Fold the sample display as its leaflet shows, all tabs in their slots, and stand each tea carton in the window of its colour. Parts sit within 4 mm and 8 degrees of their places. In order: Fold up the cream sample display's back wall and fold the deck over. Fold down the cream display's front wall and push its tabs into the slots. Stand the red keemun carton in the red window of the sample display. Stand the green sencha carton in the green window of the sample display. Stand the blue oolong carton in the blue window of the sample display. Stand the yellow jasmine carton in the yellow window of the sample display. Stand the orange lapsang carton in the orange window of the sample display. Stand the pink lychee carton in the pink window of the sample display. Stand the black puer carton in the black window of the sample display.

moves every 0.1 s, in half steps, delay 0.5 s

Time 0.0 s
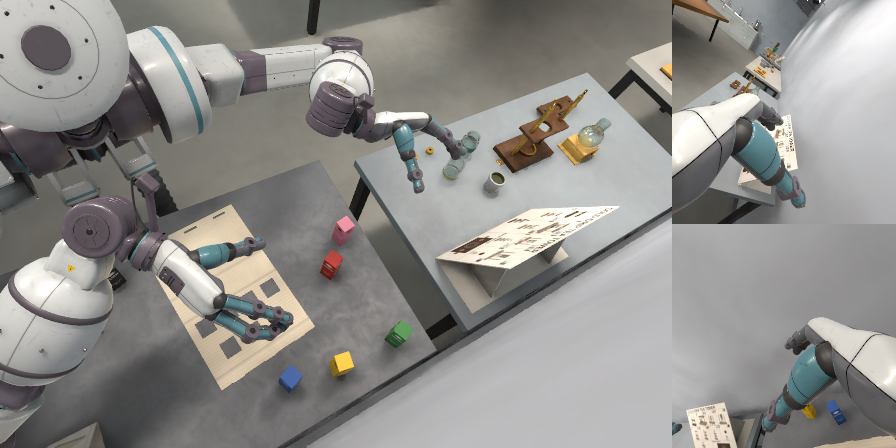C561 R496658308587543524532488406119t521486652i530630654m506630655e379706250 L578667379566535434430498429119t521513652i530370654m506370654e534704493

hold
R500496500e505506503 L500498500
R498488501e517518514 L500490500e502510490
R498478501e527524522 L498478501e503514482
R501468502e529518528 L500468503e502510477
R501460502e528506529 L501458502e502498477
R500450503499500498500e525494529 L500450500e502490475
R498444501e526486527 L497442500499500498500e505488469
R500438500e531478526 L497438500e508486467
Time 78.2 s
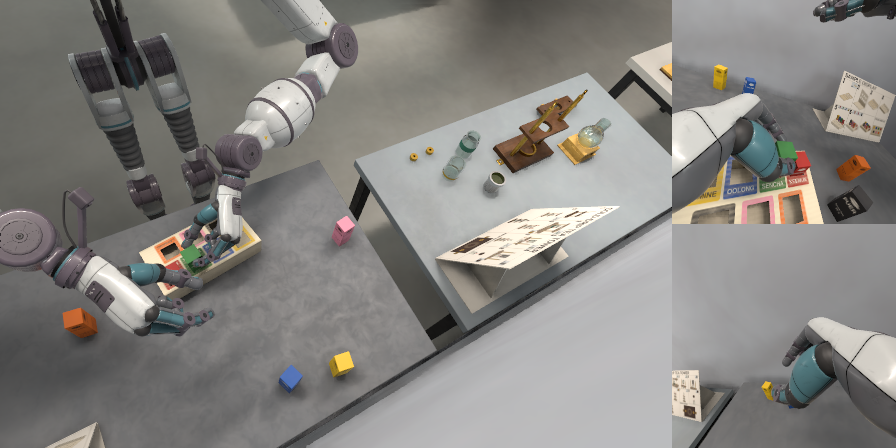C561 R468670303575562523543481412024t522527653i522588655m508555593e308608330 L451730350434557451440499580017t521468653i523416654m509444579e526700499

hold
hold
hold
L499504499t500495499i500504499
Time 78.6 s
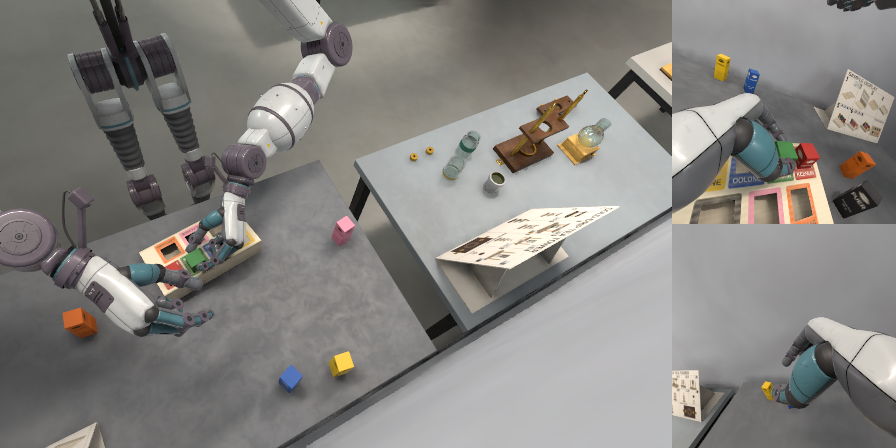C561 R468670303575562523543481412024t522527653i522588655m508555593e308608330 L452738350432553449440499580017t522468653i523417654m509444579e523703502

Lt499500500i500500501
Lt500501500i500499500
hold
Lt500501500i500500499
L500498500t500501500i500499500
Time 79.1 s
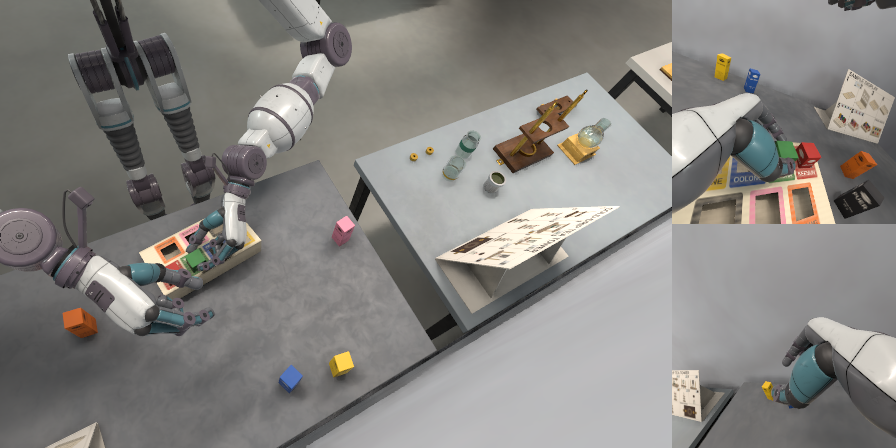C561 R468670303575562523543481412024t522527653i522588655m508555593e308608330 L452738351432553449439499580017t522468653i523417654m509444579e523703502

L499496501t500505500i499495500m500500501
L499494501t500509500i499491500m500501506
L497484503t500511500i499489500m500502509
L497470503t499511500i499489500m500502509
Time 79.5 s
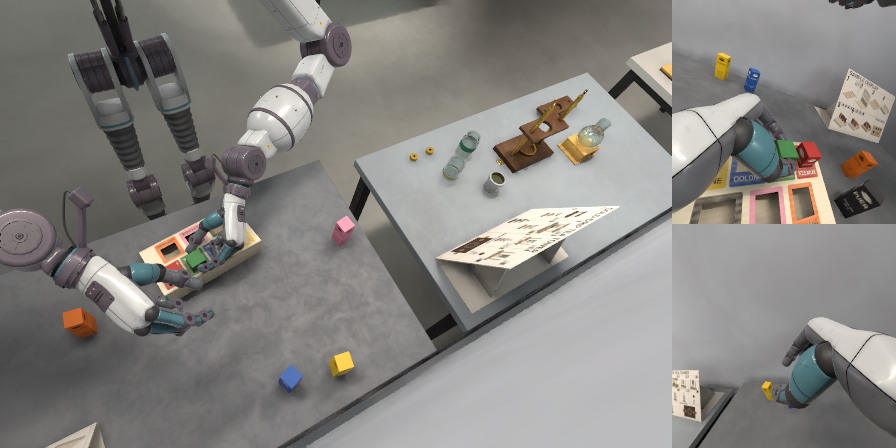C561 R468670303575562523543481412024t522527653i522588655m508555593e308608330 L452738351433554449439499580020t522470653i523415655m509444579e523703502

L497450503t500508500i500492500m500500507
L504442498t500505500m500499505e524478489
L533456473500498500500e531472474
L565482446e532468462
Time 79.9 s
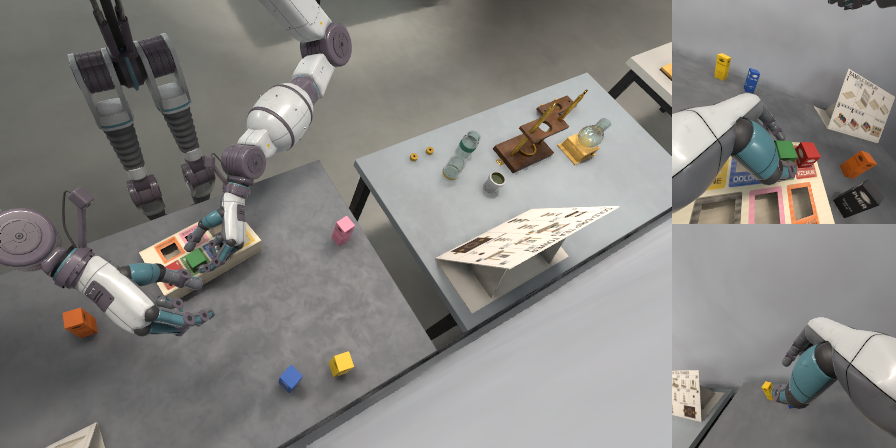C561 R468670303575562523543481412024t522527653i522588655m508555593e308608330 L452737351433554449439499580032t522478653i522406654m509446585e523703502

L584498428500496500500e529470453
L588502426500494500500e525472455
L587504431500492500500e522478455
L587502431499492499500e519478455
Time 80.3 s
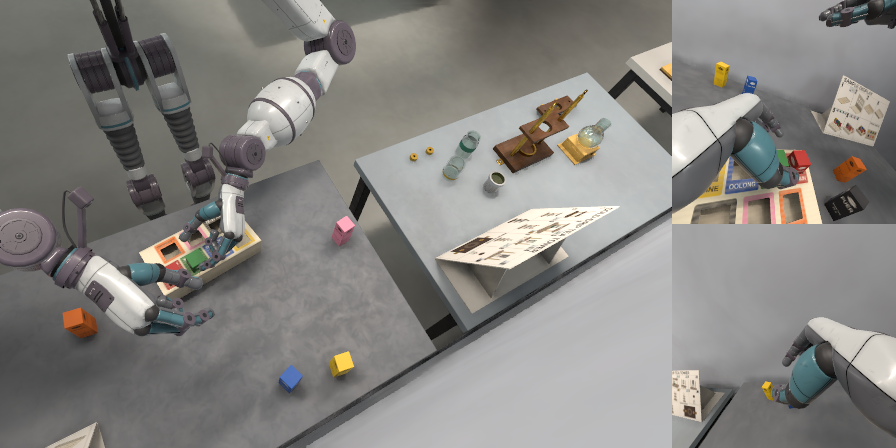C561 R468670303575562523543480412024t522527653i522588655m508555593e308608330 L452728351433554449439499579043t522486653i522398654m509446592e525700502

L587502431499492499500e516478452
L589500429499492499500e513476450
L587504431500492500500e512476448
L587506431500492500500e510478447
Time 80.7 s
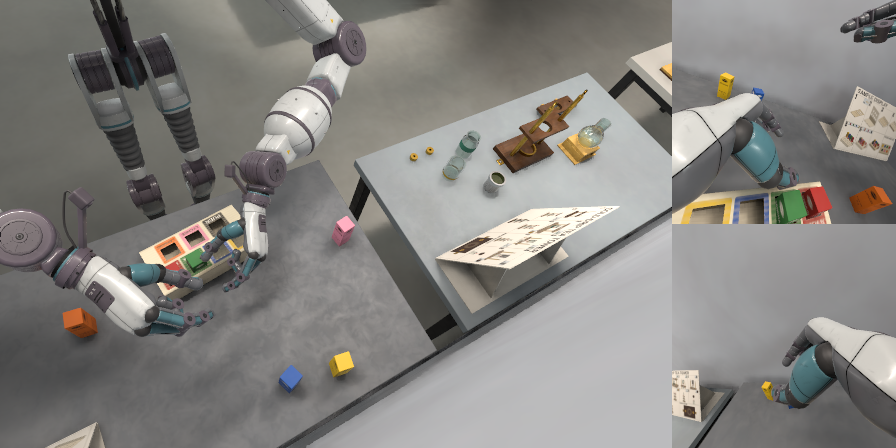C561 R468670303575562523543481412024t522527653i522588655m508555593e308608330 L470727335434554447436499577044t522486653i522398654m509445593e532693491

L587504431499492499500e509476446
L587504431499492499500
L589502432500492497500
L589504432501492499500
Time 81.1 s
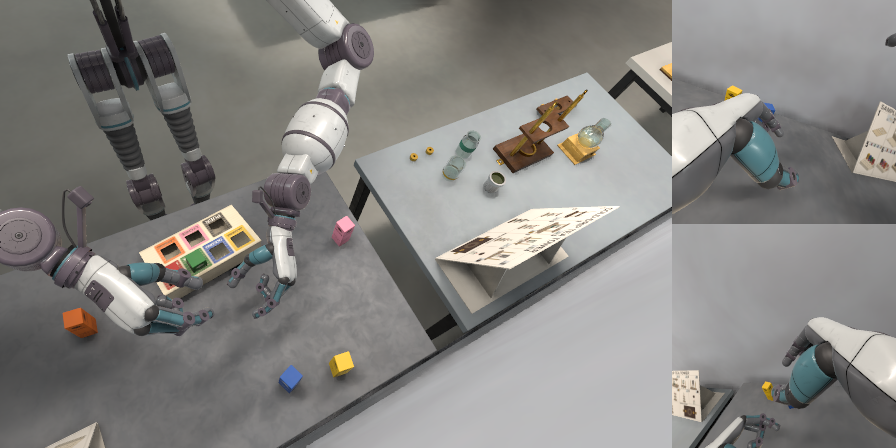C561 R468670303575562523543481412024t522527653i522588655m508555593e308608330 L485728323437553444433500575044t522486653i522398654m509445593e535689483

L587506433501492499500
L585506436499492499500
L555504458499494499500
hold
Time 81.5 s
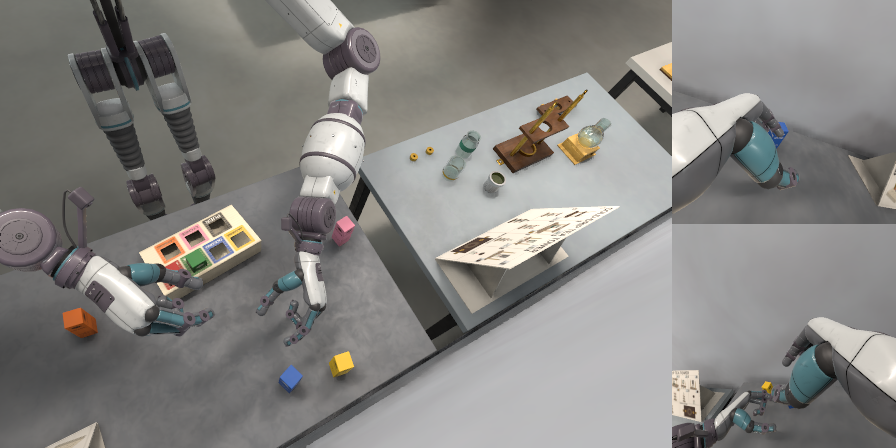C561 R468670303575562523543480412024t522527653i522588655m508555593e308608330 L502729308439553441430500572044t522486653i522398654m509445593e537684472

hold
L497500503
hold
L488504489500498500500t500495500i500504500e491508492
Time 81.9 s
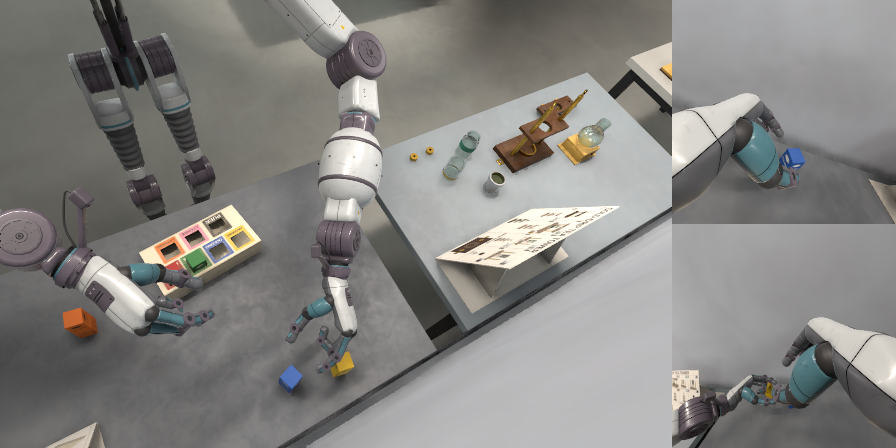C561 R468670302575562523543481412024t522527653i522588655m508555593e308608330 L520731294442553438427500568044t522486653i522398654m509445593e538675457

L468516473t500494500i500505500e472528477
L453526463500498500500i500505500e459542468
L454532464501496499500t500496500i500505500e453546468
L468530473t500496500i500505500
